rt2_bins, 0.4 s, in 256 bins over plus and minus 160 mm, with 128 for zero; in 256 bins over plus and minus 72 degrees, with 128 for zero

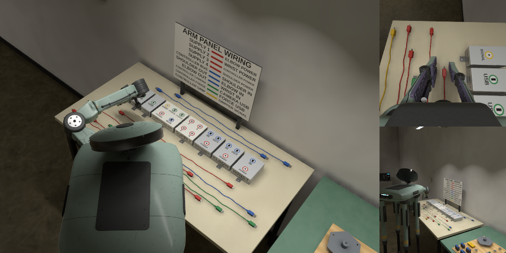R 784 100 116, 43 49 -76, 75 -66 0, 27. Base. Camera -716 -119 1586, 66 -7 -74, -5 -100 6

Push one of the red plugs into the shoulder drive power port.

0 126 121 99 128 128 128 197 128 128 128
